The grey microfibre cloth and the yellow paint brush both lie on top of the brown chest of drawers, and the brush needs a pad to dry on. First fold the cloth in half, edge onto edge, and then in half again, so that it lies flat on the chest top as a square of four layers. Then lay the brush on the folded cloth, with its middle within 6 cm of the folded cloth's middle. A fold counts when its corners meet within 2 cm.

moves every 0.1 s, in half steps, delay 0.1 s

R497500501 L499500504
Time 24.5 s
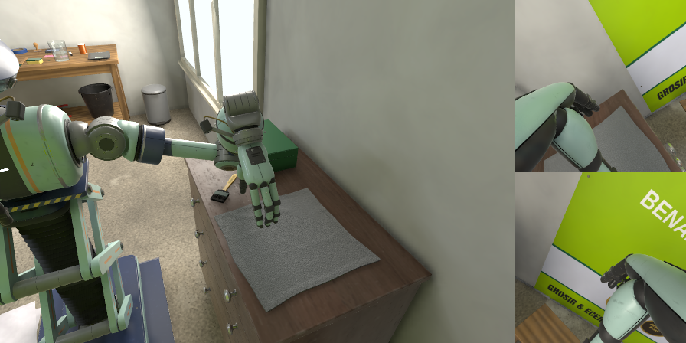C535 R406585322500600500540500408096t515488623i521606624m504606625r487607622e319549317 L499610375500600499459501591096t515512623i521394624m504394625r487393622e478623452

R499496504 L497496503
R499488504e505502493 L499488504e504476499
R499478504e505490493 L499478504e504466499
R499468504e505480493 L499470504e504456501
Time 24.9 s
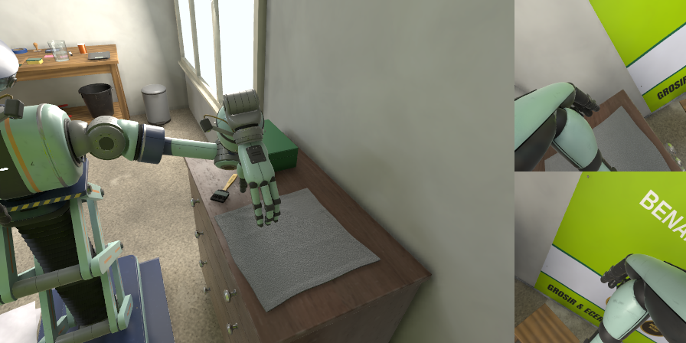C535 R406584322500600501540501408096t515488623i521606624m504606625r487607622e319548317 L499608375500600499459500591096t515512623i521394624m504394625r487393622e479622452

R499462504e505474493 L497462503e504448501
R499454504e505468493 L497454503e506440500
R499446502e504464495 L499444504e506432500
R499446502e504466495 L499448504e506434502
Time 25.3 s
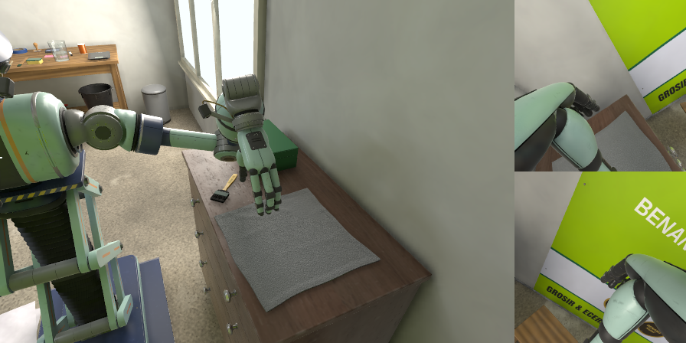C535 R406575322500600501540500408096t515488623i521606624m504606625r487607622e319540318 L499600375500600499459500591096t515512623i521394624m504394625r487393622e479615452

R499454504e505470493 L497456503e506440502
R499458504e505472493 L497460503e504444501
R499462504e505472493 L499460504e504446501
R499458504e505472493 L499458504e504444501
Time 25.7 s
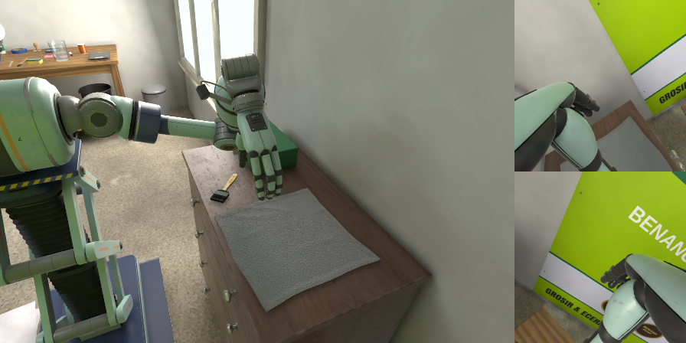C535 R406565322500600501540500408096t515488623i521606624m504606625r487607622e319531318 L499590375500600499459500591096t515512623i521394624m504394625r487393622e479605452

R499460504e505472493 L497460503e504444501
R499460502e505472491 L497460503e504444501
R499458502e505470491 L497458503e504444501
R499454504e505468493 L499454504e504440499
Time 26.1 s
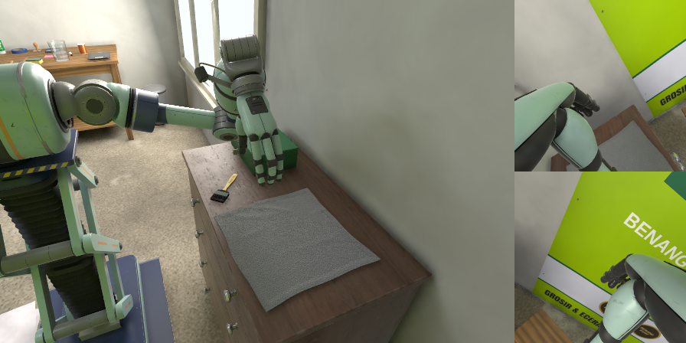C535 R406557322500600501540501408096t515488623i521606624m504606625r487607622e319522318 L499581375500600499459501591096t515512623i521394624m504394625r487393622e479596452

R499456504e505470493 L499456504e504442501
R499456504e505470493 L499458504e504440501
R499458504e503470491 L497460503e504442501
R499456504e503468492 L497456503e504438501
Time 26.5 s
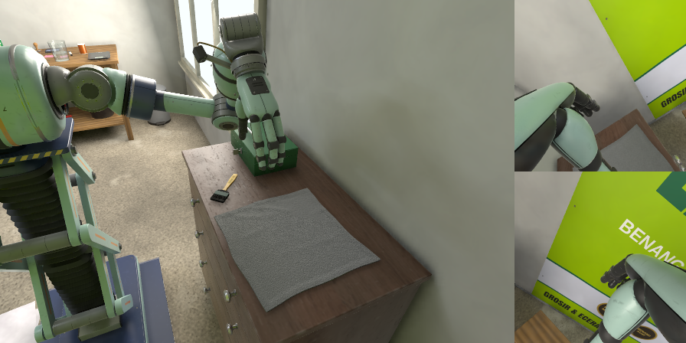C535 R406547322500600501540500408096t515488623i521606624m504606625r487607622e319513318 L499572375500600499459500591096t515512623i521394624m504394625r487393622e479587452

R497456503e503470492 L497454503e504438501
R497456503e505470493 L499456504e504440499
R499456504e505470491 L499458504e504442499
R499454504e505468491 L499456504e504438501
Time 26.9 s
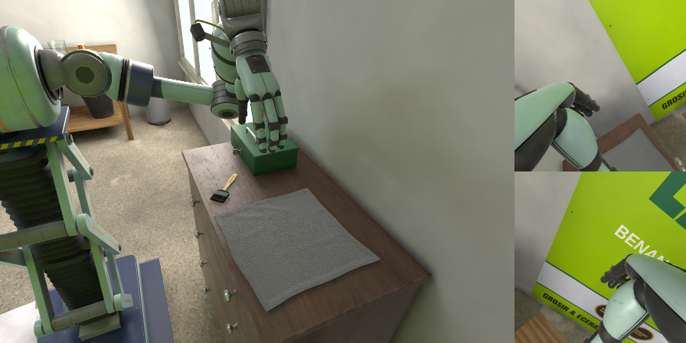C535 R406538322500600501540501408096t515488623i521606624m504606625r487607622e319504318 L499563375500600499459500591096t515512623i521394624m504394625r487393622e479578452

R499454504e505468491 L496454505e504436501
R499456504e505468493 L496454505e504438501
R499462504e505472491 L497460503e504444499
R499468504e504474489 L499468504e502450501
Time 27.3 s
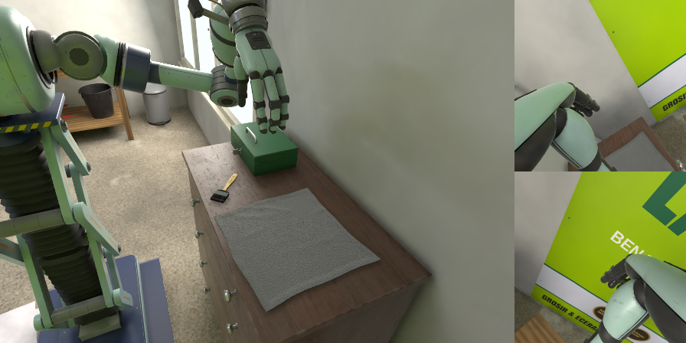C535 R406529322500600500540500408096t515488623i521606624m504606625r487607622e319494318 L499553375500600499459501591096t515512623i521394624m504394625r487393622e479569452

R499478502e504484489 L499478504e502460501
R499490502 L497490503
hold
hold
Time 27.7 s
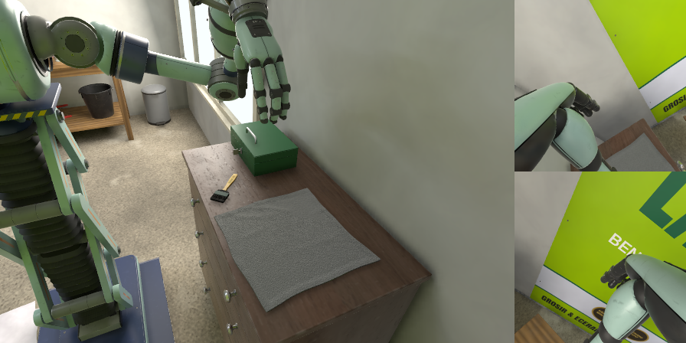C535 R406526322500600500540500408096t515488623i521606624m504606625r487607622e319488317 L499550375500600499459501591096t515512623i521394624m504394625r487393622e478564452

hold
hold
R498496506 L497506501t500499500i500501500m500501500r500501500
L499518496t500496501i500504501m500504500r500504500
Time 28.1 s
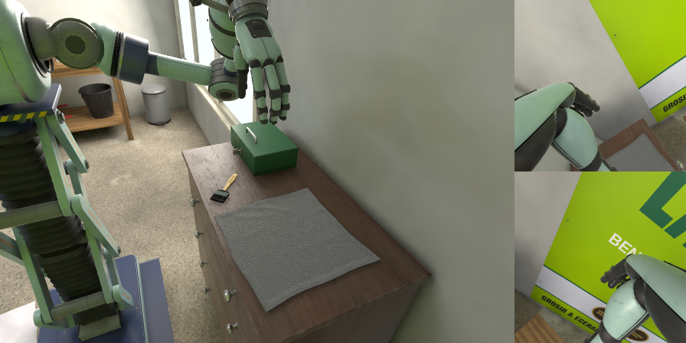C535 R406525322500600501540500408096t515488623i521606624m504606625r487607622e319489317 L499550375500600499459500591096t515512623i521394624m504394625r487393622e478564452

L502538490t500493501i500507501m500508500r500508500
L505554485t500491501i500509501m500510500r500510500
L506574477500498500500t500490500i500510500m500511500r500510500
L506588470t500489500i500510500m500511500r500510500
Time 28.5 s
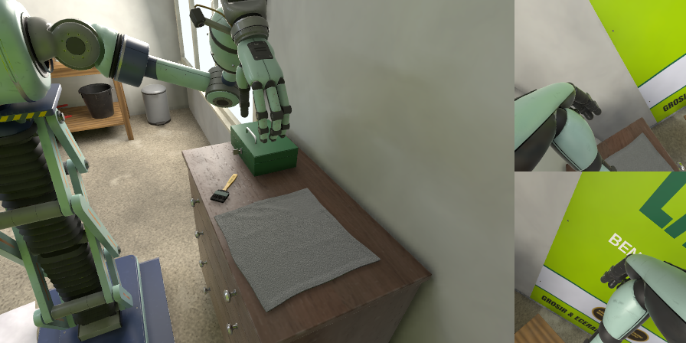C535 R406525322500600500540500408096t515488623i521606624m504606625r487607622e319489317 L501560372500600500459500591085t515503624i521404626m504403625r488403622e476569452

L508598467t500489500i500510500m500511500r500511500
L508602467498498499500t500489500i500510500m500511500r500511500
L508604467t500489500i500511500m500511500r500511500
L510602467500498500500t500498500i500501500m500501500r500506500
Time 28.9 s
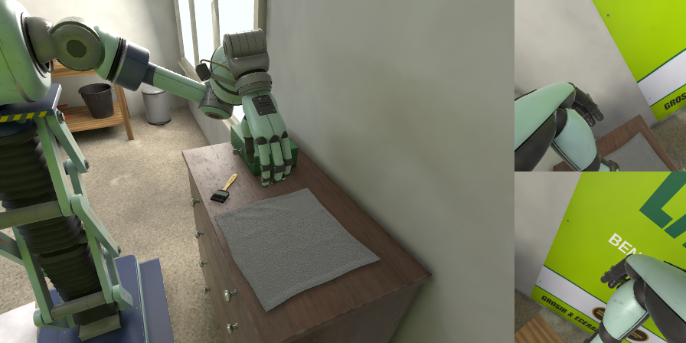C535 R406525322500600500540500408096t515488623i521606624m504606625r487607622e319489318 L503581364500600499457500590058t515490624i521417626m504417625r488416622e472579452

L510602465500498500500t500488499i500505499m500503499r500505500
L508602465t499500500i500502500m500502500r500501500
L508602467498498499500t500497500i500505500m500505500r500503500
L510600467t500496500i500503500m500501500
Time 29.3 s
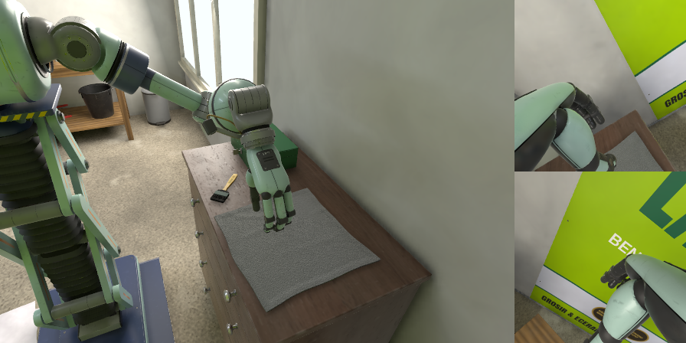C535 R406525322500600500540500408096t515488623i521606624m504606625r487607622e319489318 L506603356500600500456500590046t515483624i521422625m504421625r488422622e467586451

L510600465t501483497i500509499m500504499
L510596467501498498500t500501500i500501500m500500501
L507588469t500505500m500501500
L508578473498498499500t500509501
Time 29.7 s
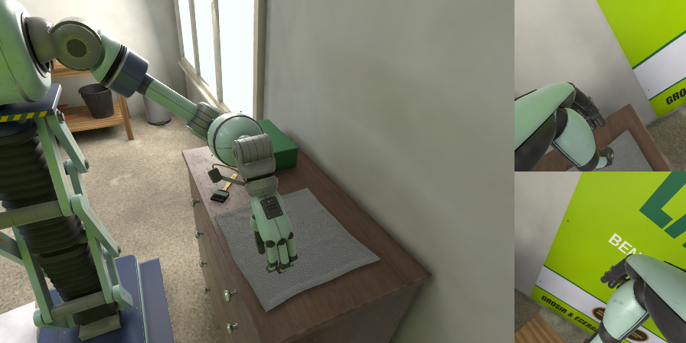C535 R406525322500600500540500408096t515488623i521606624m504606625r487607622e319489318 L508625348500600501455499589036t515476623i521427625m504424625r488424622e464593446

L506566477i500498500
L504558482
L502542488
L500528494
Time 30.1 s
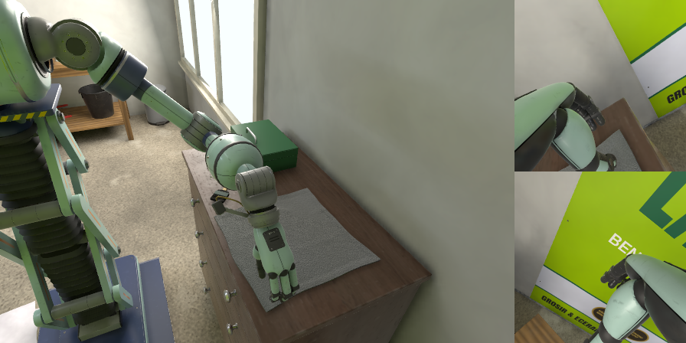C535 R406525322500600500540500408096t515488623i521606624m504606625r487607622e319489318 L510639343500600500455500589043t515482624i521424625m504424625r488424622e461598440

L501510498
hold
hold
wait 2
L498498506
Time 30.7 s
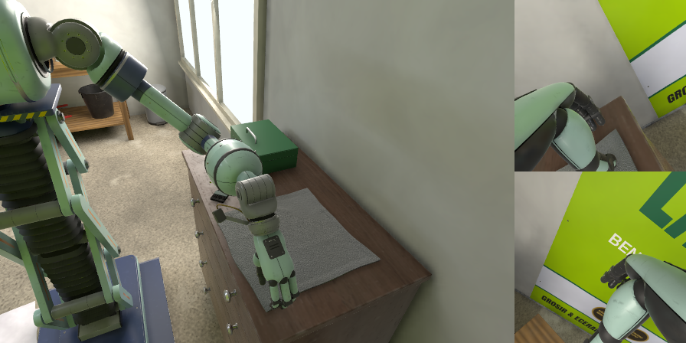C535 R406525322500600500540500408096t515488623i521606624m504606625r487607622e319489318 L510641342500600500455500589043t515482624i521424625m504424625r488424622e460599439

L497496508
hold
hold
hold
L501504503
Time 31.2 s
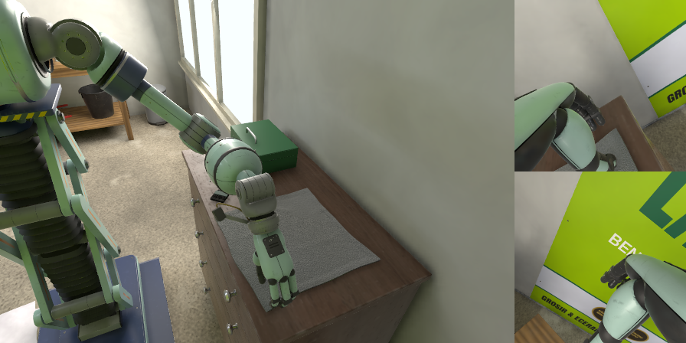C535 R406525322500600500540500408096t515488623i521606624m504606625r487607622e319489318 L510641342500600500455500589043t515482624i521424625m504424625r488424622e460599439

L502514501500498500500
L502524501
L500526500
L499524504
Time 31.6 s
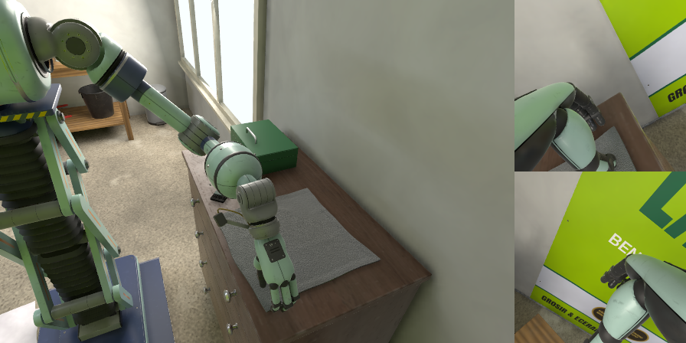C535 R406525322500600500540500408096t515488623i521606624m504606625r487607622e319489318 L510645342500600500454500589043t515482624i521424625m504424625r488424622e459600438

L499516504
L499508504t500498500i500502500m500502500r500503500
L499504504t500496500i500505500m500504500r500505500
Lr500505500
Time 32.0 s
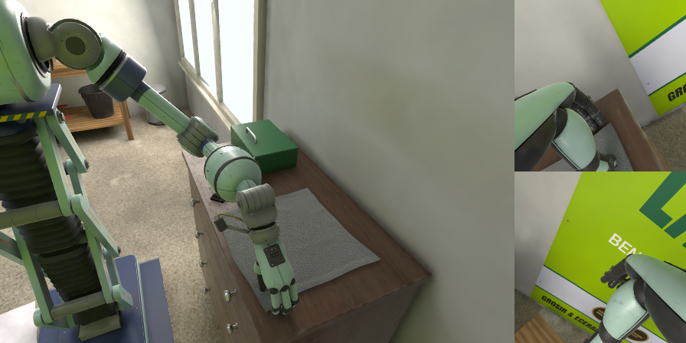C535 R406525322500600500540500408096t515488623i521606624m504606625r487607622e319489318 L510647342500600500454500589042t515482624i521425625m504425625r488425622e458601438

Li500505500m500504500r500505500
Lt500496500i500504500m500504500r500505500
L499506504i500504500m500504500r500505500
L499508504t500495500i500504500m500504500r500505500
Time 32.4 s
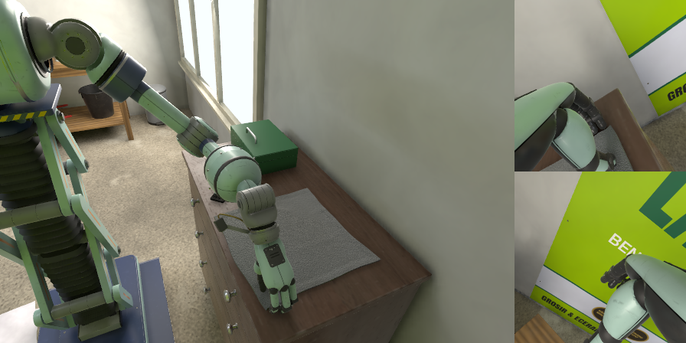C535 R406525322500600500540500408096t515488623i521606624m504606625r487607622e319489318 L510647342500600500454500589035t515481624i521431625m504430625r488432622e458601437

Li500504500m500504500r500505500
Lt500498500i500505500m500504500r500505500
L499508504500500500500t500499500i500505500m500504500r500505500
Li500505500m500504500r500505500
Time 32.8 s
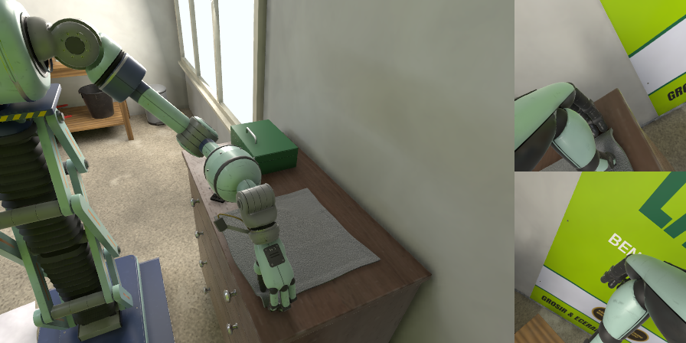C535 R406525322500600500540500408096t515488623i521606624m504606625r487607622e319489318 L510647342500600500454500589030t515481624i521436625m504435625r488438622e458601437

Lt500499500i500505500m500504500r500505500
Li500505500m500504500r500505500
Li500505500m500504500r500505500
L498510506i500505500m500504500r500505500
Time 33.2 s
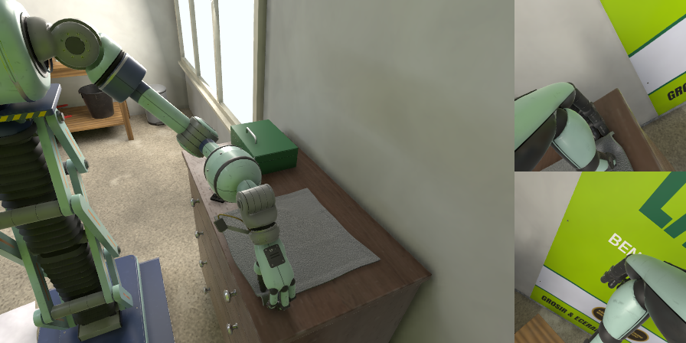C535 R406525322500600500540500408096t515488623i521606624m504606625r487607622e319489318 L510647342500600500454500589024t515481624i521443625m504440625r488444622e458600437

Li500505500m500504500r500505500
Li500506500m500504500r500506500
L499508504i500506499m500504500r500505500
Li500506498m500504500
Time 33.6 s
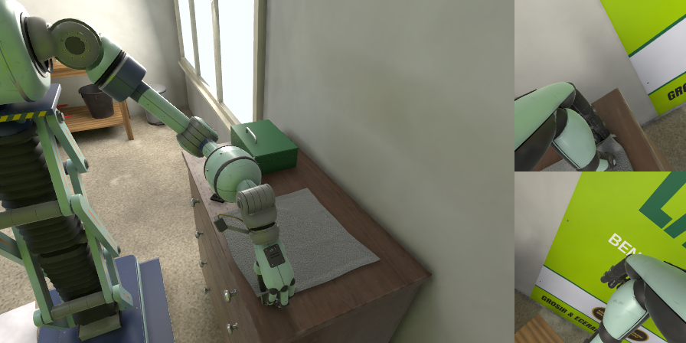C535 R406525322500600500540500408096t515488623i521606624m504606625r487607622e319489318 L510647342500600500454500589019t515481624i521448626m504445625r487451622e458601437

L499510504i500504499m500504500
Lm500505500
Lm500505500
L498508506t500491500i500499500m500500499
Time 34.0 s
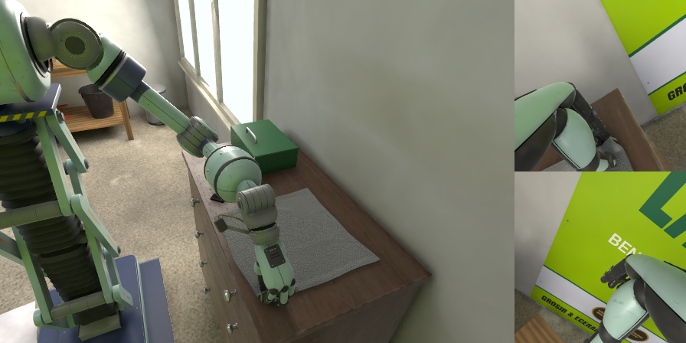C535 R406525322500600500540500408096t515488623i521606624m504606625r487607622e319489318 L511647342500600500454500589014t516481624i521453624m504450625r488453622e458600437

Lt501479496i499506497m500502498
Lt502469492i498512495m500505497
L497510503t503467489i498515493m501508497
L497508503m501507497
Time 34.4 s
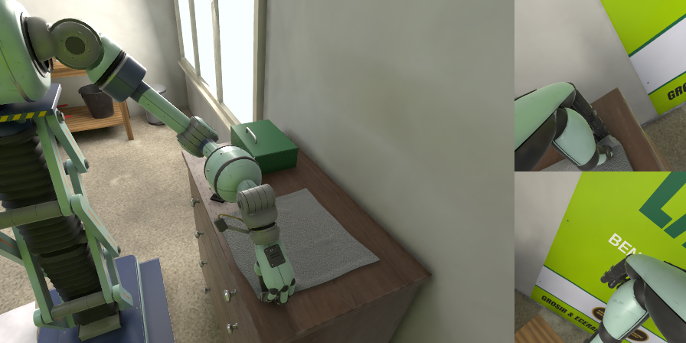C535 R406525322500600500540500408096t515488623i521606624m504606625r487607622e319489318 L511648342500600500454500589001t516471623i522455624m504453623r488453622e458600437

Lt503471490m501507497
Lt503471489m500508496
Lt503470489i498515492
Lm499508496
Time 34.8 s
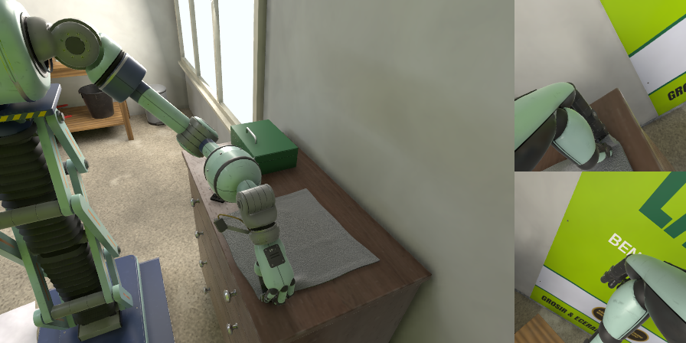C535 R406525322500600500540500408096t515488623i521606624m504606625r487607622e319489318 L511648342500600500454500589001t515470624i521455624m506454624r488453622e458601437

L499498504
L495498509
L493492514
L487478523
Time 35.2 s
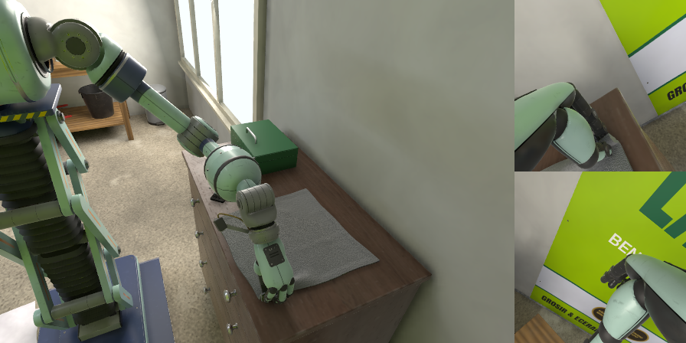C535 R406525322500600501540501408096t515488623i521606624m504606625r487607622e319489318 L510647342500600500454500589000t515469624i521453624m504454625r488453622e458600438

L483462530
L478450537
L476444544
L474442548
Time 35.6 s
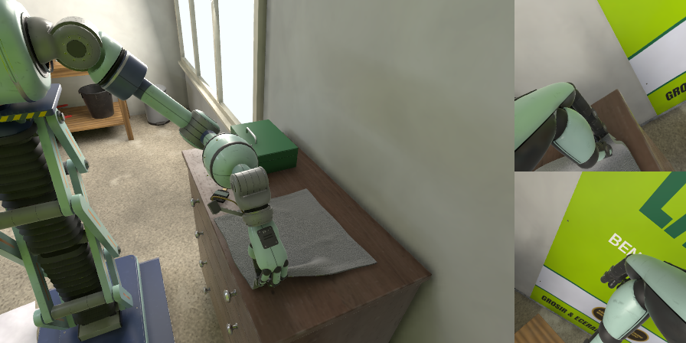C535 R406525322500600500540500408096t515488623i521606624m504606625r487607622e319489318 L506639348500600500454500589000t515469624i521453624m504454625r488453622e458599445

L470446553
L466452560
L461462567
L457476572
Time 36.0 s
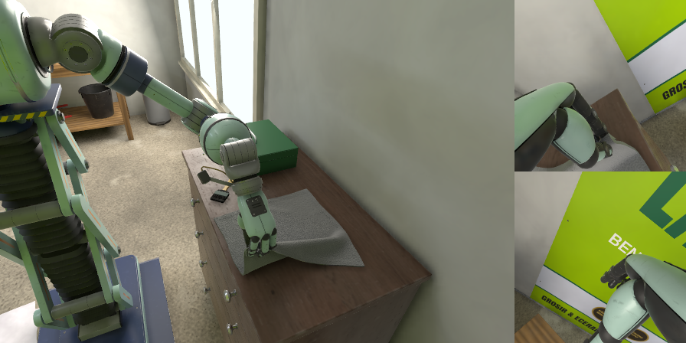C535 R406525322500600501540501408096t515488623i521606624m504606625r487607622e319489318 L500628360500600500454500589000t515469624i521453624m504454625r488453622e458595457

L457492572
L459508568
L462518563
L467524556
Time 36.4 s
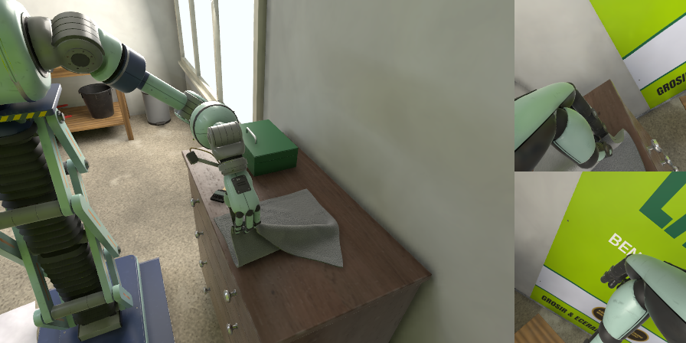C535 R406525322500600501540501408096t515488623i521606624m504606625r487607622e319489318 L491628374500600500454500589000t515469624i521453624m504454625r488453622e449594471

L470528549
L473532546
L474536544
L474538544
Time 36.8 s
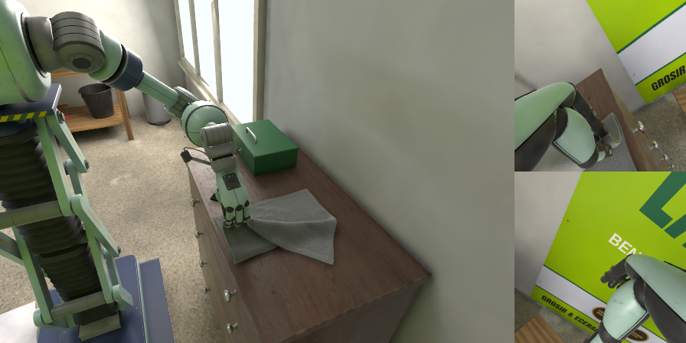C535 R406525322500600501540501408096t515488623i521606624m504606625r487607622e319489318 L486634384500600500454500589000t515469624i521453624m504454625r488453622e439595481

L475538540
L478534537
L482528532
L487520523
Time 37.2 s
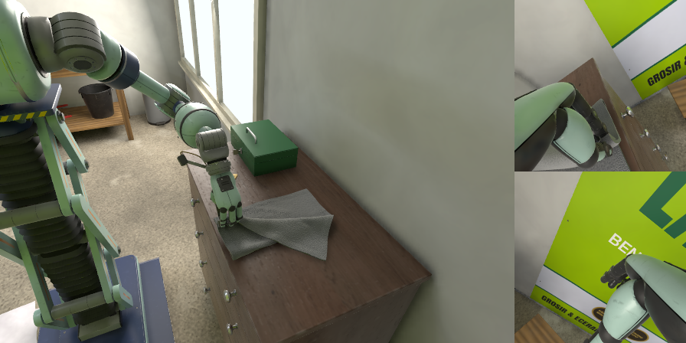C535 R406525322500600500540500408096t515488623i521606624m504606625r487607622e319489318 L481642391500600500454500589000t515469624i521453624m504454625r488453622e429595487

L490512516
L495506509
hold
hold
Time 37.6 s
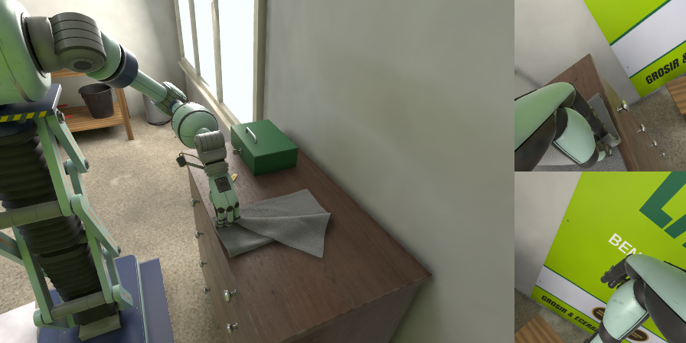C535 R406525322500600500540500408096t515488623i521606624m504606625r487607622e319489318 L480644394500600500454500589000t515469624i521453624m504454625r488453622e426594489

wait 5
Lt503473490i498515493m500506497r500499500
L499498502t502486496i500501499m500494500r499489501
Lt500504500i500481502m500481501r499479501
Lt500513501i501474502m499469503r500478500
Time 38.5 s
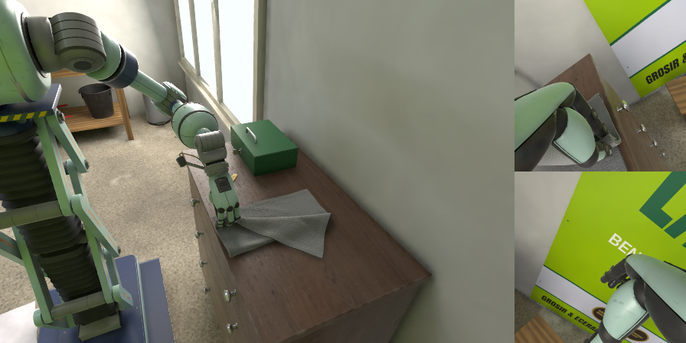C535 R406525322500600500540500408096t515488623i521606624m504606625r487607622e319489318 L480644394500600500454500589001t515469624i521453625m503453625r487450622e426594489

L497498501t500517501i499475500m500477501r501481499
Lt500512500m500487499
Lt500504500i499494499m501497498
hold
